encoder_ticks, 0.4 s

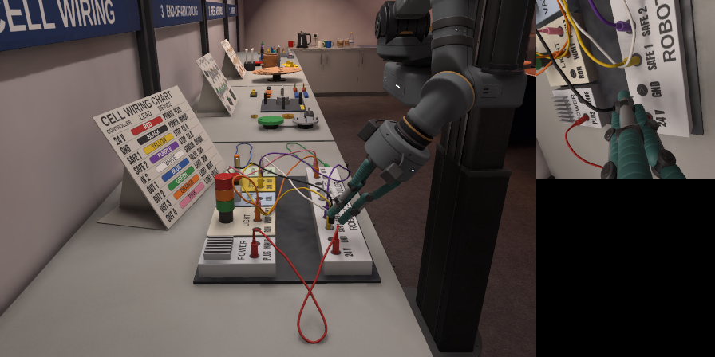R joints -47 -40 59 102 141 -52 30, 343 433 104, 55 -19 -81, -76 -51 -40, 16. Torso joints 858. Base. Camera 458 1173 475, 3 -93 -37, -100 -2 -2
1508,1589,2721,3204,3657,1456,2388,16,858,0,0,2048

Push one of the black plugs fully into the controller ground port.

1495,1601,2743,3184,3665,1446,2384,7,858,0,0,2048
